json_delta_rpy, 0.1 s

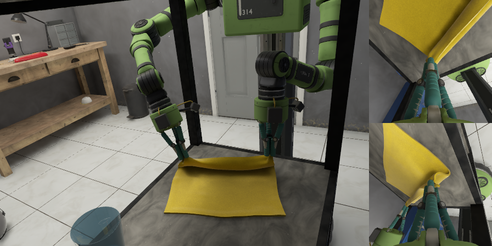R 553 -98 768, 11 40 -91, -2 -91 -41, 6. L 472 128 777, 16 1 -99, -10 -99 -3, 4. Camera 1084 297 1172, -74 -52 -42, -52 84 -14

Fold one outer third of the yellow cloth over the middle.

{"right": {"position": {"x": 3.6, "y": 1.3, "z": -1.0}, "rotation": {"roll": -0.6, "pitch": -0.5, "yaw": 2.0}, "grip": 0.00}, "left": {"position": {"x": 4.6, "y": 1.9, "z": -1.5}, "rotation": {"roll": 0.3, "pitch": 1.4, "yaw": -1.5}, "grip": 0.00}}
